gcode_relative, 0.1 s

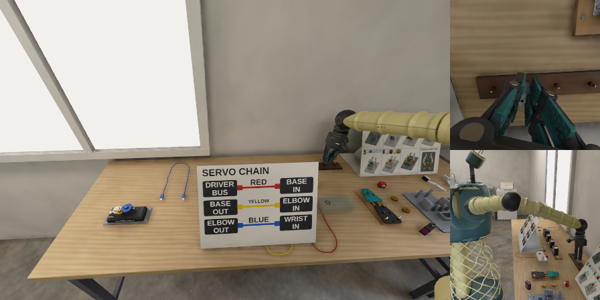R 801 -620 890, 2 1 -100, 39 92 1, 11. Base. Head -6 37. Camera 137 -10 1493, 80 -8 -60, -10 -99 0

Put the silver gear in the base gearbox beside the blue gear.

G91 G1 X-1.3 Y2.4 Z9.8 A0.0 B0.0 C0.0 S7.6
